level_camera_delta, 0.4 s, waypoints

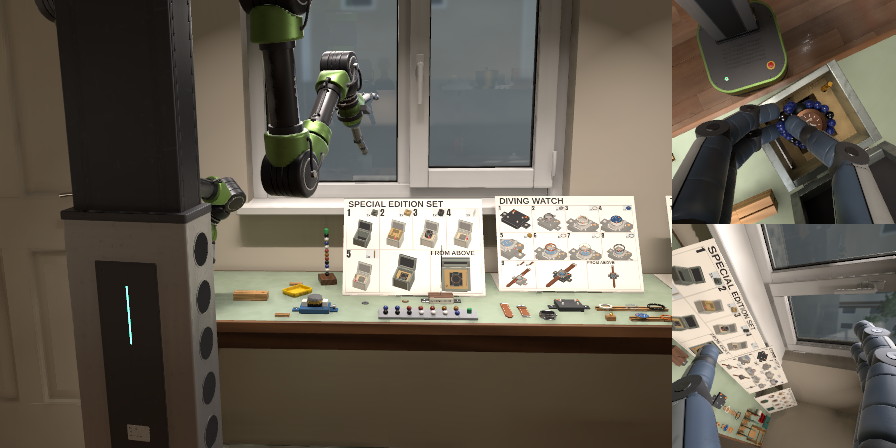R 82 138 1882, 38 36 85, 15 -93 33, 126, tips 0 -75 146, 12 74 147, -12 74 147. L -398 538 1862, -18 91 -38, -83 7 55, 4, tips 0 10 145, 12 -12 146, -12 -10 146. Base. Camera 656, 0 21 98, 100 2 0

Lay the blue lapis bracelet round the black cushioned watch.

R500500500t500500500i500500500m500500500 L498502497496517506501t500501500i500499500m500499500 B500500500
